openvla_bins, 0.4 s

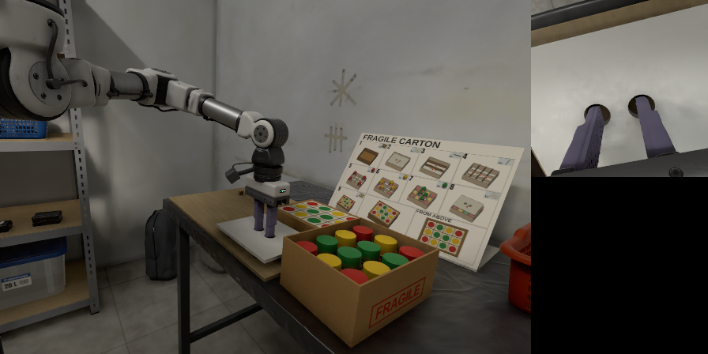R -3 122 637, -6 97 22, -60 -21 77, 34. Base. Camera 302, 6 -97 -22

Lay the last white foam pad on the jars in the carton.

128 132 129 128 128 128 78 128 128 128
